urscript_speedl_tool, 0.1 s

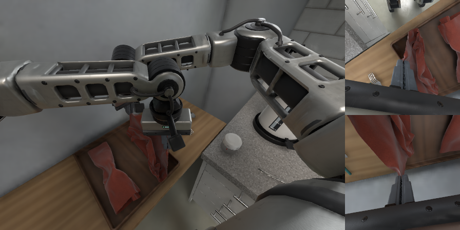R -161 325 350, -23 95 22, -70 0 -71, 2. L -14 324 204, 0 100 -1, -100 0 -1, 2. Base. Head -22 45. Camera 444, 0 71 71, 100 0 0

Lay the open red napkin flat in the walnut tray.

speedl(in_tool([0.000, 0.000, 0.000, 0.00, 0.00, 0.00]), a=5) # right
rq_move(255) # right
speedl(in_tool([0.000, 0.000, 0.000, 0.00, 0.00, 0.00]), a=5) # left
rq_move(255) # left
set_base([0.000, 0.000, 0.00])
set_head([0.00, 0.00])
